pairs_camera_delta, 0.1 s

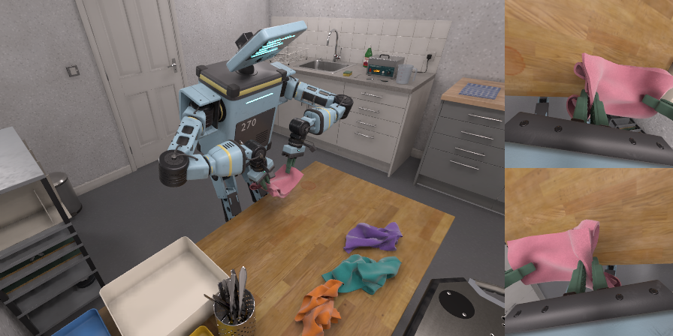R 61 75 1189, 26 67 69, -65 65 -39, 12. L 172 11 1281, -18 93 33, -68 12 -72, 7. Base. Camera 1651, -4 -84 -54

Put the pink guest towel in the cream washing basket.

R: position x=+0 y=+0 z=+0 rotation rx=-0.2 ry=-0.1 rz=+0.2 grip=-6 | L: position x=+0 y=+0 z=+0 rotation rx=+0.2 ry=+0.1 rz=-0.2 grip=-3 | base forward=-1 left=-31 turn_left=-0.1
